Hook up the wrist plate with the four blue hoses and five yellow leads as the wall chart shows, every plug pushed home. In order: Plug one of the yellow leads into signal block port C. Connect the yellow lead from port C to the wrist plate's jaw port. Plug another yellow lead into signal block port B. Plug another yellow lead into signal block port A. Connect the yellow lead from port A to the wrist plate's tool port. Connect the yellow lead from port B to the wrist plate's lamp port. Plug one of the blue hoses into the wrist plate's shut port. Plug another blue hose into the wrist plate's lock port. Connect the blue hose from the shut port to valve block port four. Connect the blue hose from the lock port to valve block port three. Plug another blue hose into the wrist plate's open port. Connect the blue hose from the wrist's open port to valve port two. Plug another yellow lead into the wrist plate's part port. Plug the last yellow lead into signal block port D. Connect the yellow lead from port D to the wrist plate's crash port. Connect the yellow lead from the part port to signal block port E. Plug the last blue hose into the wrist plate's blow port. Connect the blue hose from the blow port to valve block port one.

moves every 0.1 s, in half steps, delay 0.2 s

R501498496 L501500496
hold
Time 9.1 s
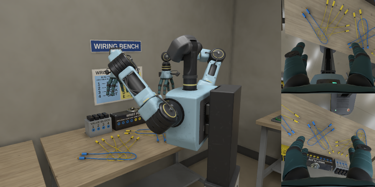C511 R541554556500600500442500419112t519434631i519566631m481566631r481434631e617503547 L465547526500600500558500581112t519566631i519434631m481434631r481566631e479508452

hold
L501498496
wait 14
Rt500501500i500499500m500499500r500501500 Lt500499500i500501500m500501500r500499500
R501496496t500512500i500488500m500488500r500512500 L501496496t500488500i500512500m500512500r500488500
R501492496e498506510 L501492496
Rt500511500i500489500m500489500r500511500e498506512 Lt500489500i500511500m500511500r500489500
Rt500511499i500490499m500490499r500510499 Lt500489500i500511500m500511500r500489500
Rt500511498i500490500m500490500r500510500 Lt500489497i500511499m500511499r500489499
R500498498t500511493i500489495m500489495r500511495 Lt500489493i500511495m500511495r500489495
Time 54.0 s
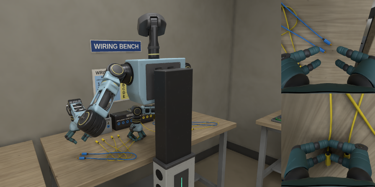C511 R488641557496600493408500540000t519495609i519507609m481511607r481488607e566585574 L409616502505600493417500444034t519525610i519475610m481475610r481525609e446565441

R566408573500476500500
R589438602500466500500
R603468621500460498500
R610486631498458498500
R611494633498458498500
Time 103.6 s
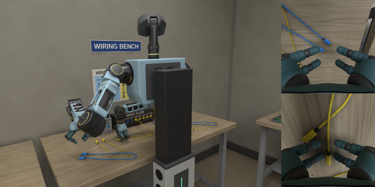C511 R465643566507600504543500410024t519480609i519520609m481520609r481481609e533572584 L409616502505600493417500444034t519525610i519475610m481475610r481525609e446565441

Rt500505500i500495500m500496500r500504500
Rt500505500i500495500m500496501r500504501
Rt500505500i500495500m500496501r500504501
Rt500505500i500495500m500501501r500499501
Rt500505500i500495500
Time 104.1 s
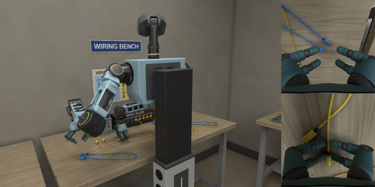C511 R465643566507600503543500410009t519488609i519513609m481514608r481487608e533572584 L409616502505600493417500444034t519525610i519475610m481475610r481525609e446565441

Rt500505500i500495500
Rt500505500i500495500
Rt500505500i500495500
Ri500494499
Rt500504496i500494495m500496498r500504498
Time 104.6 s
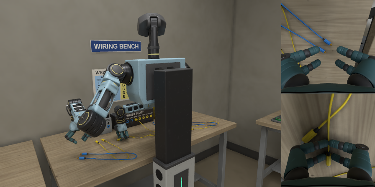C511 R465643566507600503543500410000t519494610i519508610m481514608r481487608e533572584 L409616502505600493417500444034t519525610i519475610m481475610r481525609e446565441

Rt500507493i500489491m500490495r500510495
Rt500510491i500485487m500486491r500514491
hold
hold
hold
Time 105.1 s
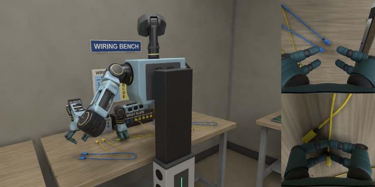C511 R465643566507600504543500410000t519495610i519507610m481512607r481489607e533572584 L409616502505600493417500444034t519525610i519475610m481475610r481525609e446565441

R504476499
R506450501
R515412509500508500500
R528390522500518500500
R553398545500536500500
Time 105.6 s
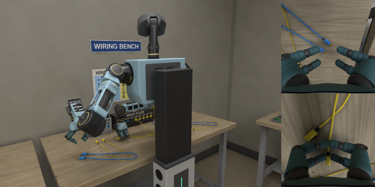C511 R465640566507600504543500410000t519495610i519507610m481512607r481489608e534572585 L409616502505600493417500444034t519525610i519475610m481475610r481525609e446565441

R579424568500552500500
R598458586500566498500
R607480593500572498500e611510529
R608492596500574498500
R608498596500576498500
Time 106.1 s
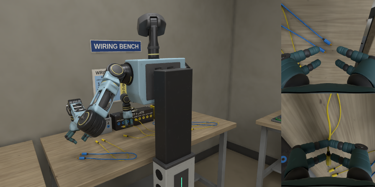C511 R477623577507600501514500401000t519495610i519507610m481512608r481489608e546571594 L409616502505600493417500444034t519525610i519475610m481475610r481525609e446565441

R608500598500576498500
R606500597498576498500
R604500597498576498500
R602500597500576498500
R600502598500576498500
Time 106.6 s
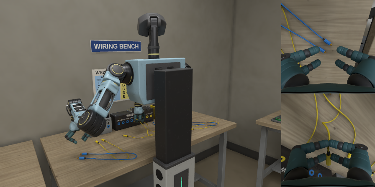C511 R498623596507600497463499407000t519495609i519507610m481512608r481489608e569571598 L409616502505600493417500444034t519525610i519475610m481475610r481525609e446565441

R593506601500572498500
R570524603500562498500
R544542602500550498500
R510546589500532498500
R486538573
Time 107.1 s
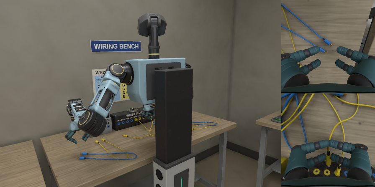C511 R514624614505600493426499433000t519495609i519507610m481512607r481489608e585567598 L410615502505600493417500444034t519525610i519475610m481475610r481525609e446565441

R481522545
hold
hold
hold
hold
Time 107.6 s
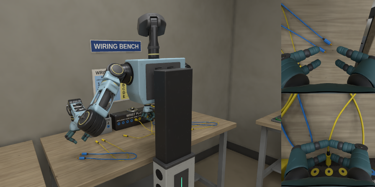C511 R514631628505600492417500444000t519495609i519507610m481512607r481489608e580567600 L409616502505600493417500444034t519525610i519475610m481475610r481525609e446565441

R500500500502500500500
hold
hold
hold
hold
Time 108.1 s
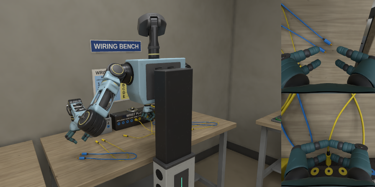C511 R514631628505600493417500444000t519495609i519507610m481512607r481489608e580567600 L410616502505600493417500444034t519525610i519475610m481475610r481525609e446565441

hold
hold
hold
hold
hold
hold
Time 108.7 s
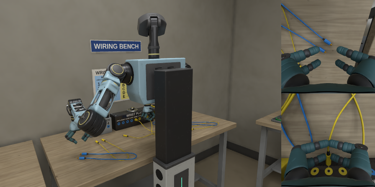C511 R514631628505600493417500444000t519495609i519507610m481512607r481489608e580567600 L410615502505600493417500444034t519525610i519475610m481475610r481525609e446565441

hold
R495498507500500502500
R489498514502502502500
R486498520
R486498520
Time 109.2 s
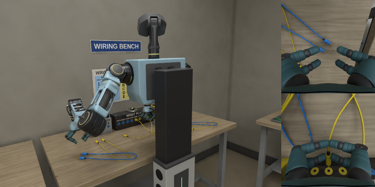C511 R513631629505600493417500444000t519495609i519507610m481512607r481489608e580567600 L410615502505600493417500444034t519525610i519475610m481475610r481525609e446565441

R488498518
R491498517
R491500517
R488498518
R488498518
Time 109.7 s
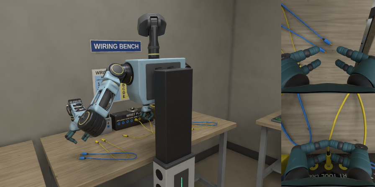C511 R511631632504600493417500445000t519495609i519507610m481512607r481489608e576567601 L410615502505600493417500444034t519525610i519475610m481475610r481525609e446565441

R488498518
hold
Rt500508494i500487490m500490494r500510493
R499500504t500506495i500490493m500493496r500507495
R505500495t500504497i500493495m500496498r500504498
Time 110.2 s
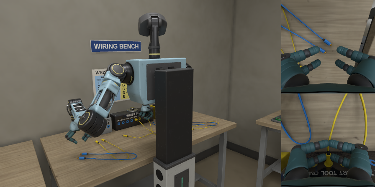C511 R510631634504600494417500445000t519495609i519507610m481511607r481489608e574567602 L410615502505600493417500444034t519525610i519475610m481475610r481525609e446565441

R505500493t500503498i500495497m500498499r500503499
Rr500503498
hold
Ri500494496
hold
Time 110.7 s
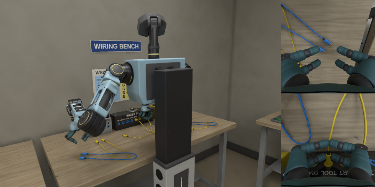C511 R509631634504600494417500445000t519495610i519508610m481512608r481488609e574567602 L409616503505600493417500444034t519525610i519475610m481475610r481525609e446565441

hold
Rt500501498i500496497m500498499r500502499
Rt500493499i500505498m500504500r500496500
Rt500485500i500514499m500511501r500489501
Rt500483500i500517500m500512502r500487501
Rt500486501
Rt500492500
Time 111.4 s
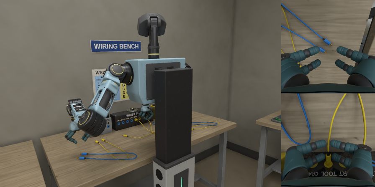C511 R510631634504600493417500445013t519485610i519515609m481518609r481482609e575567602 L410615502505600493417500444034t519525610i519475610m481475610r481525609e446565440

hold
hold
R502488498m500501500
R505470497
R510452478500498500500
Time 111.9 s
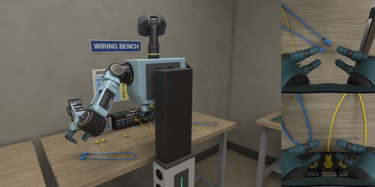C511 R510631634504600493417500445034t519475610i519525610m481525610r481475610e575567602 L410616502505600493417500444034t519525610i519475610m481475610r481525609e446565441

R521442443500496502500
R511450408500488500500
R482468381498476500500
R444486367498466500500
R415500366498460500500
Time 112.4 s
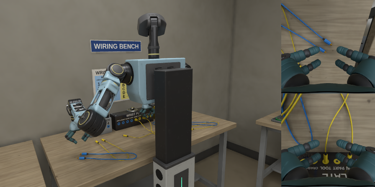C511 R512622625504600494419500442034t519475610i519525610m481525610r481475610e580566601 L410615502505600493417500444034t519525610i519475610m481475610r481525609e446565441

R401504369498458500500
R396506370498456500500
R396506372500456500500
R396510372500456502500
R401522378500458502500
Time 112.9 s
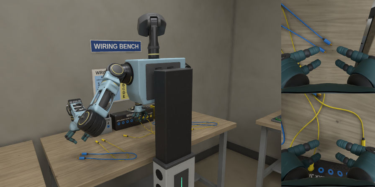C511 R497622602506600495435500424034t519475610i519525610m481525610r481475610e569571598 L409616502505600493417500444034t519525610i519475610m481475610r481525609e446565441

R409544389500462502500
R429564413500470502500
R457576447
R482566474500490502500
R498542491
